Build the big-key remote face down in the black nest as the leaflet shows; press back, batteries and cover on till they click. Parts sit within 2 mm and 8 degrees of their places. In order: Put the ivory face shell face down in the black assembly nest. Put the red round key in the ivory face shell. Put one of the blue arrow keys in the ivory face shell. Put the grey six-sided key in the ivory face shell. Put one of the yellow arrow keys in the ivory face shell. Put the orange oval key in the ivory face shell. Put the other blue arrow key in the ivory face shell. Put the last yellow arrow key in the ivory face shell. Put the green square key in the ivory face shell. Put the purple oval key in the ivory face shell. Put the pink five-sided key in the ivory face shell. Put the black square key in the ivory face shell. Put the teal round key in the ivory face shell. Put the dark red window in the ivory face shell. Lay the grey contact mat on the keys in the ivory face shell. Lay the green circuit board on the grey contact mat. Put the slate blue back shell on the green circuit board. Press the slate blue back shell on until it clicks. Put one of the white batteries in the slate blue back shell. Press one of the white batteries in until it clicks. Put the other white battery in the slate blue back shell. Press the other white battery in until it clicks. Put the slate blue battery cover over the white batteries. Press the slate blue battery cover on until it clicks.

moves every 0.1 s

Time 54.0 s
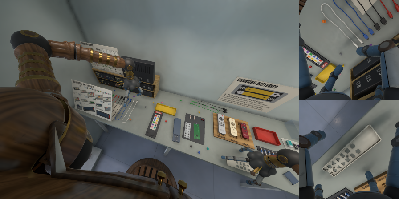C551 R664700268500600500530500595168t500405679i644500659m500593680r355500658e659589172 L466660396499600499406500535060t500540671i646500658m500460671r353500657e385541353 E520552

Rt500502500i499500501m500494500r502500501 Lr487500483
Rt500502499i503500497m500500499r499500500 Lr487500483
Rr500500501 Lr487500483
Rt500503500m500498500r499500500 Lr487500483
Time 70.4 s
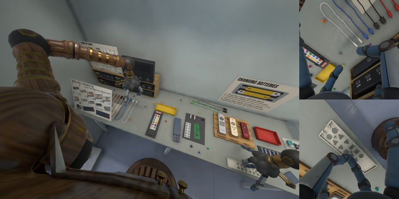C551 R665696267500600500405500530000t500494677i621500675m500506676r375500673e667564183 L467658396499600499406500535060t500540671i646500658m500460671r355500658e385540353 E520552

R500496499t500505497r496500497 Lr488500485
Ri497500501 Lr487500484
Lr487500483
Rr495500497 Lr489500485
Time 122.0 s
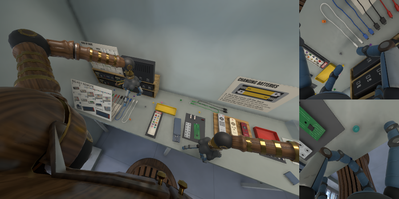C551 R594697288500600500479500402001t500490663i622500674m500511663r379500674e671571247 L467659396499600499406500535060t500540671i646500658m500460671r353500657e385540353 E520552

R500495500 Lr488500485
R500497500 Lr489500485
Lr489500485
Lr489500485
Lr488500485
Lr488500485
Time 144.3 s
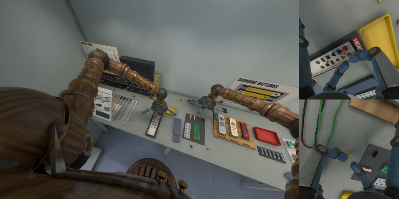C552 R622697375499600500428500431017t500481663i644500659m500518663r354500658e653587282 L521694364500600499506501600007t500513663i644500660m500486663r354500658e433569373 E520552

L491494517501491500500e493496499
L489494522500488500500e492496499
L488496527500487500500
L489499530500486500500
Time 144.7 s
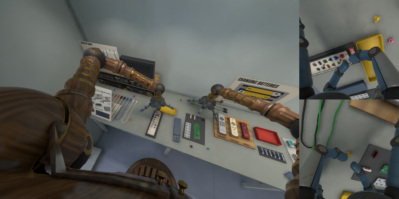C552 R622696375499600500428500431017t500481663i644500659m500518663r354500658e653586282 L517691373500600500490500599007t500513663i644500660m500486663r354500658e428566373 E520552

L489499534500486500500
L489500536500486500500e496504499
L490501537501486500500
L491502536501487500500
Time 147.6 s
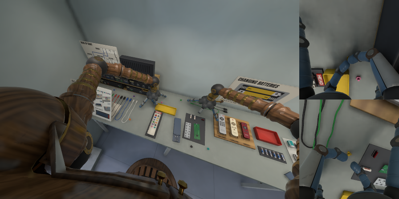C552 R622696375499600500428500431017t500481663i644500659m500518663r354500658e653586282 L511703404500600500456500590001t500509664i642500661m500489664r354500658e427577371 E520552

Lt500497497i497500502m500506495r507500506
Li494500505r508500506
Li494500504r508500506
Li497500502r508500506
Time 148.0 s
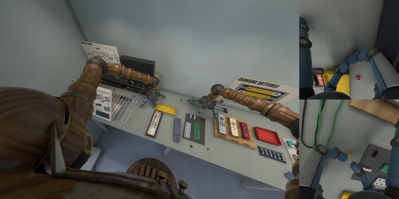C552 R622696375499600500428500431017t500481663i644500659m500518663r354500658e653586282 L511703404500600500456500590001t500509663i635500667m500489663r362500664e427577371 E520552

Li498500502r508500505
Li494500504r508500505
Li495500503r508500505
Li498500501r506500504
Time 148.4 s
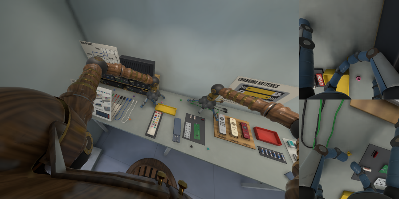C552 R622696375499600500428500431017t500481663i644500659m500518663r354500658e653586282 L511703404500600500456500590001t500509663i627500672m500489663r372500670e427577371 E520552

L500499499r506500504
L499497499r505500503
L499494499
L499492499e502495501
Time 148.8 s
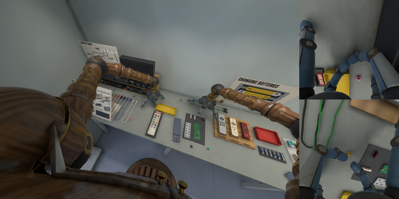C552 R622696375499600500428500431017t500481663i644500659m500518663r354500658e653586282 L510702403500600500456500590001t500509663i626500673m500489663r378500674e427576371 E520552

L500491498
L499490498
L499490497
L499490496
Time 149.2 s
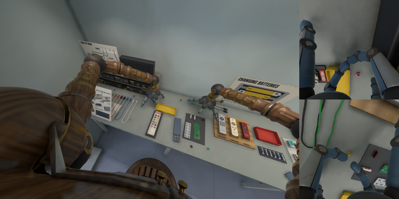C552 R622696375499600500428500431017t500481663i644500659m500518663r354500658e653586282 L510698403500600500456500590001t500509663i626500673m500489663r378500674e426573372 E520552

L499491496
L498492496
L498494496
hold
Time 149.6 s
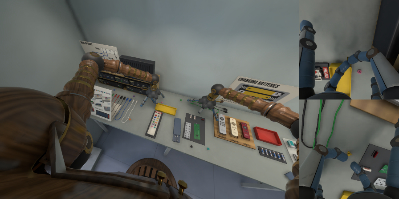C552 R622696375499600500428500431017t500481663i644500659m500518663r354500658e653586282 L510695401500600500456500590001t500509663i626500673m500489663r378500674e425571371 E520552

hold
hold
L501496490500496499500
L502493479500493499500e499496500
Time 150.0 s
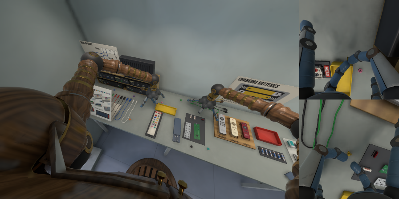C552 R622696375499600500428500431017t500481663i644500659m500518663r354500658e653586281 L510694398500600500453500588001t500509663i626500673m500489663r378500674e424571371 E520552

L502492470500490500500e499493500
L503492466500487500500e499496500
L504495469499485500500
L504497476499484500500
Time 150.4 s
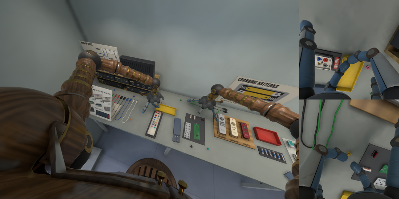C552 R622696375499600500428500431017t500481663i644500659m500518663r354500658e653587282 L512692386500600500436500577001t500509663i626500673m500489663r378500674e422568371 E520552

L504498480500484500500
L503499482500484500500e505503501
L503499483499484500500
L503498486499484500500
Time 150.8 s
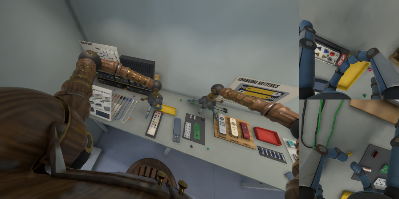C552 R622696375499600500428500431017t500481663i644500659m500518663r354500658e653586282 L513691378500600500419500558001t500509663i626500673m500489663r378500674e422569371 E520552

L503499487500484500500
L503499488500484500500
L503499488500484500500
L502499490500484500500e503505500
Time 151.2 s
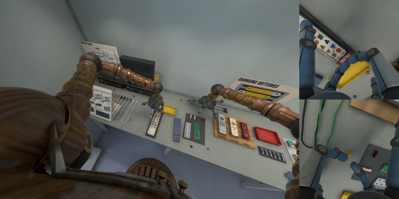C552 R622696375499600500428500431017t500481663i644500659m500518663r354500658e653586282 L515691374500600500407500536001t500509663i626500673m500489663r378500674e422572371 E520552

L501499490500483500500e502505500
L502499490500483500500e502507500
L502500490500484500500e502508500
L502499492500484500500e502508499
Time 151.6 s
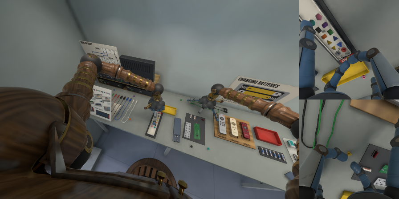C552 R622696375499600500428500431017t500481663i644500659m500518663r354500658e653586282 L516690370500600500401500511001t500509663i626500673m500489663r378500674e422573371 E520552

L502500492500484500500e501508499
L502500492500484500500e502509499
L501500492500484500500e501509499
L501499493500484500500e500507499
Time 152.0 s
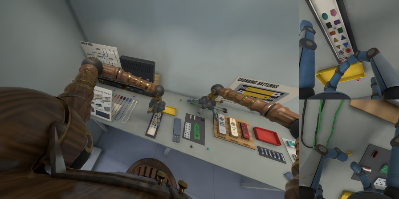C552 R622697375499600500428500431017t500481663i644500659m500518663r354500658e653587282 L517692367500600500401500486001t500509663i626500673m500489663r378500674e422577370 E520552

L501500493500484500500e500508499
L501500494500484500500e500509499
L501500494500483500500e500509499
L501500494500483500500e501509499
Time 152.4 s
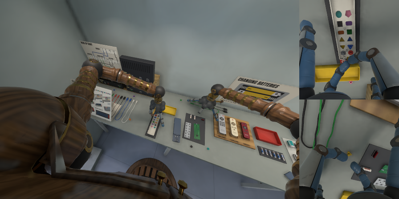C552 R622696375499600500428500431017t500481663i644500659m500518663r354500658e653586282 L518691364500600500408500461001t500509663i626500673m500489663r378500674e421580370 E520552

L501501494500484500500e501509499
L501501494500484500500e501510498
L502501493500484500500e501510498
L502501492500484500500e501510498
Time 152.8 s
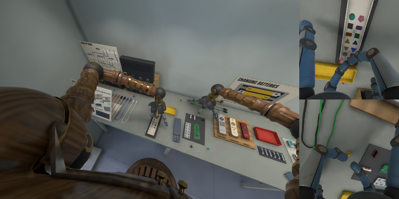C552 R622696375499600500428500431017t500481663i644500659m500518663r354500658e653586282 L519692362500600500421500439001t500509663i626500673m500489663r378500674e421584369 E520552

L502502492500484500500e501511498
L502501492500484500500e501511498
L502503492500487500500e502511498
L502506492500490500500e503510498
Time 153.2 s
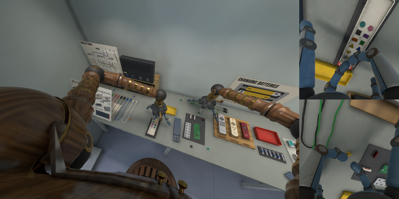C552 R622696375499600500428500431017t500481663i644500659m500518663r354500658e653586282 L520693359500600500436500423001t500509663i626500673m500489663r378500674e421588368 E520552

L501511494e504511498
L500515495500498500500e504512498
L500511496e503508499
hold
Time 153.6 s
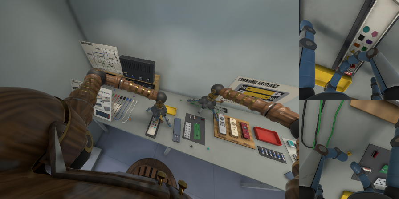C552 R622696375499600500428500431017t500481663i644500659m500518663r354500658e653586282 L520698357500600500439499421001t500509663i626500673m500489663r378500674e423592367 E520552

hold
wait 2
L499500499500501499500
hold
L499501499
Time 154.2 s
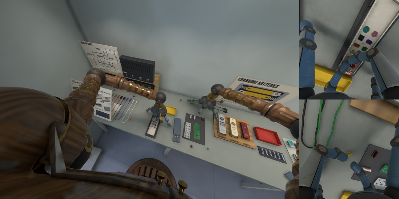C552 R622696375499600500428500431017t500481663i644500659m500518663r354500658e653586282 L520698357500600500438500422001t500509663i626500673m500489663r378500674e422592367 E520552

L500501499
hold
L500500499
L499501499
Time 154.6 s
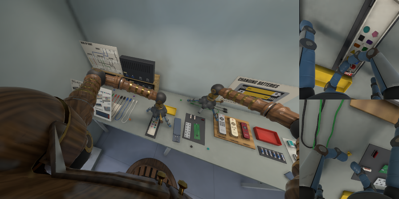C552 R622696375499600500428500431017t500481663i644500659m500518663r354500658e653586282 L520699357500600500438500422001t500509663i626500673m500489663r378500674e422593367 E520552

hold
hold
L500500499
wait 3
Lt500498499i503500498m500503498
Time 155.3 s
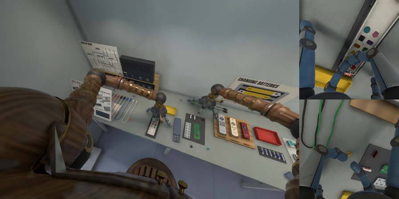C552 R622696375499600500428500431017t500481663i644500659m500518663r354500658e653586282 L520699357500600500438500422001t500509663i626500673m500489663r378500674e422593367 E520552

Lt500500499i501500500m500501500
Lt500501500m500499500
Lt500502500m500498500
Lt500503500m500497500
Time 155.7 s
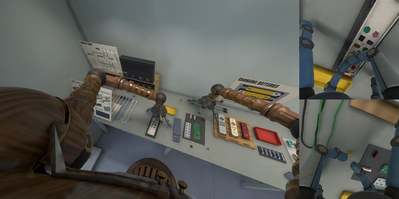C552 R622696375499600500428500431017t500481663i644500659m500518663r354500658e653586282 L520699357501600500438500422002t500510663i626500673m500489663r378500674e422593367 E520552

Lt500503500i508500495m500498500r490500494
Li513500491r484500490
Lr482500488
Li509500493r486500490
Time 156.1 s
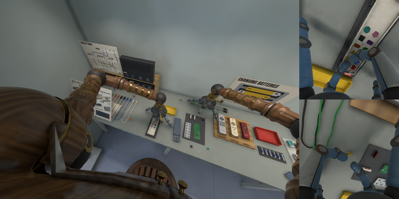C552 R622696375499600500428500431017t500481663i644500659m500518663r354500658e653586282 L520699357501600500438500422007t500513663i637500666m500487663r365500666e422593367 E520552

Li507500494r491500492
L499499499i506500495r494500495
L499498499i505500495
L499495499
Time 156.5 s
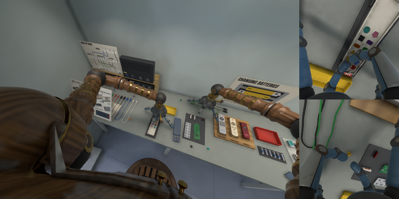C552 R622696375499600500428500431017t500481663i644500659m500518663r354500658e653586282 L520699357501600500438500422007t500513663i645500659m500487663r355500658e422593367 E520552

L500492499
L500489499i505500496
L499486500i505500496
L499488500
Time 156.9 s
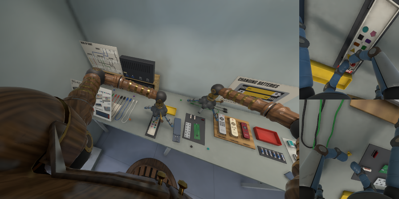C552 R622696375499600500428500431017t500481663i644500659m500518663r354500658e653586282 L520695357501600500438500422007t500513663i643500660m500487663r355500658e421591367 E520552

Li503500497
hold
hold
L491497499t500502500m500498500
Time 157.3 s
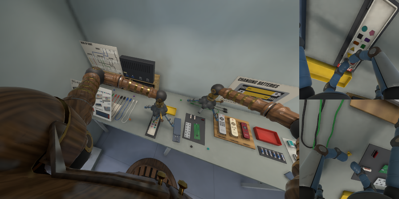C552 R622696375499600500428500431017t500481663i644500659m500518663r354500658e653586282 L520693357501600500438500422007t500513663i646500658m500487663r355500658e421590367 E520552

L481494498501501500500e486491498
L471493497501503500500t500505500m500495500e477487496
L463493498500503501500e469487493
L457496499500503501500e463488489
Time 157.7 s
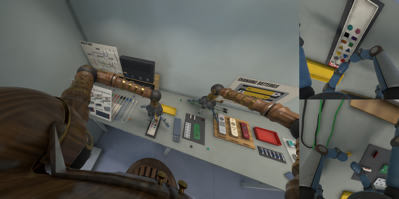C552 R622696375499600500428500431017t500481663i644500659m500518663r354500658e653586282 L509691356500600500435500424015t500517663i646500657m500483663r355500658e411586365 E520552

L454499498500504500500e460488486
L453500499500504500500e460487484
L452501499499504501500e461487482
L453501500500504500500e463484481
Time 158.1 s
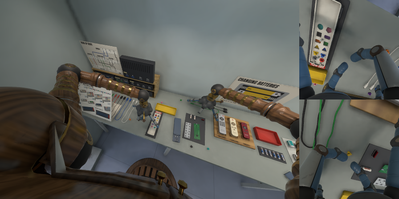C552 R622696375499600500428500431017t500481663i644500659m500518663r354500658e653586282 L489691356500600500431500428017t500518663i646500657m500482663r355500658e392580358 E520552

L453502499500504500500
L454502499500504501500
L456503499500504501500
L460506498499503500500
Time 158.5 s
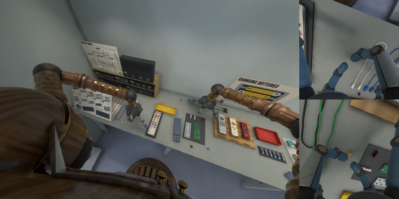C551 R622696375499600500428500431017t500481663i644500659m500518663r354500658e653586282 L469692356500600501426501433017t500518663i646500657m500482663r355500658e377573347 E520552

L467507499e481492483
L476508499500501501500e488495490
L483508498e494500494
L492505498e498502498
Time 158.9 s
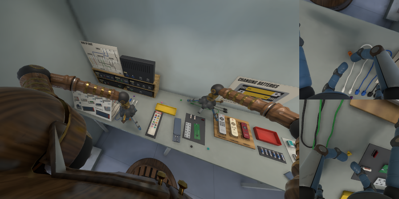C551 R622696375499600500428500431017t500481663i644500659m500518663r354500658e653587282 L457696356500600500425500434017t500518663i646500657m500482663r355500658e370571341 E520552

Le501501501
hold
hold
hold
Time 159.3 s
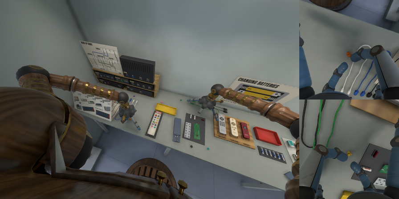C551 R622696375499600500428500431017t500481663i644500659m500518663r354500658e653586282 L456696356500600500425500434017t500518663i646500657m500482663r355500658e369571341 E520552

L500502499
L501505499500499500500
L501506499
L500506499
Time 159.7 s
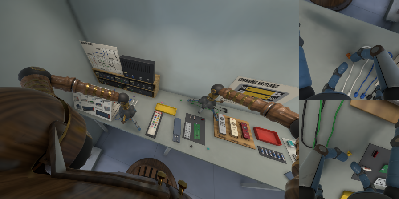C551 R622696375499600500428500431017t500481663i644500659m500518663r354500658e653586282 L457699356500600500426500433017t500518663i646500657m500482663r355500658e369573341 E520552

L499507499
L500506499
L500505499
L500505499
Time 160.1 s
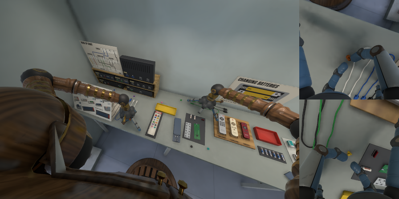C551 R622696375499600500428500431017t500481663i644500659m500518663r354500658e653586282 L456702356500600500426500433017t500518663i646500657m500482663r355500658e370575341 E520552

L500504499
L500502498
L500501499
hold
